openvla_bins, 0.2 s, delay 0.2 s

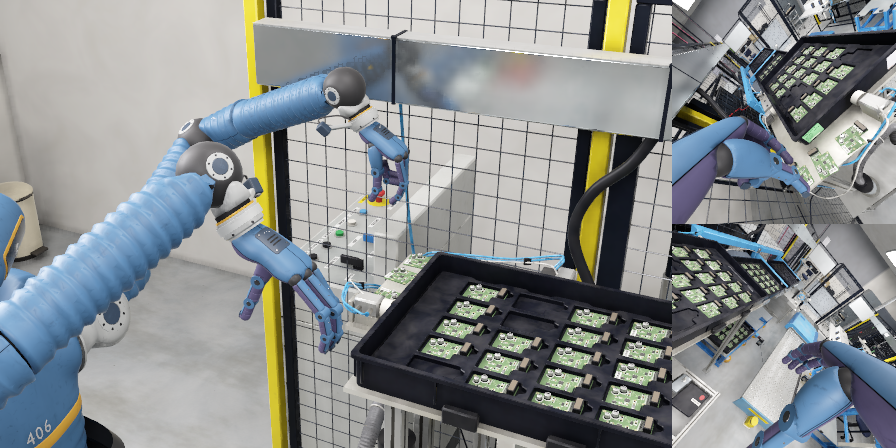R -67 139 1158, 2 90 44, 89 19 -42, 116, tips 15 -27 139, 23 111 142, 6 111 142, -11 111 137. L 98 -56 1733, 0 90 44, -89 -20 41, 18, tips 17 -16 144, 15 -61 142, 7 -36 80, -9 -31 71. Camera 885, -2 -90 -44

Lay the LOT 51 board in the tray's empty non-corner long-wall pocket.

128 128 128 128 128 128 255 128 128 128 128 128 128 128 128 128 128 128 128 147 133 134 128 128 128 31 128 128 128 128 126 129 128 128 130 128 128 129
